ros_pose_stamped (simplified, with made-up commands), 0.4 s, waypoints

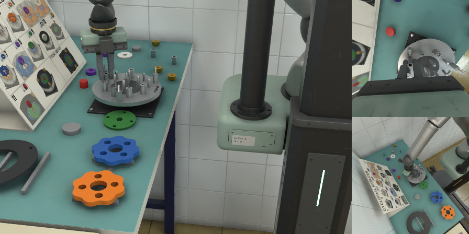R 133 527 68, 0 1 -100, 43 -90 0, 14. Camera -1028 182 614, 86 12 -49, 14 -99 1
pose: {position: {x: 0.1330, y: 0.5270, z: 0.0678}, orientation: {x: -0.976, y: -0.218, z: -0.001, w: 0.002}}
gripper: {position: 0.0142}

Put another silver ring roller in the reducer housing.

pose: {position: {x: 0.1331, y: 0.5270, z: 0.0626}, orientation: {x: -0.976, y: -0.218, z: -0.001, w: 0.002}}
gripper: {position: 0.0000}
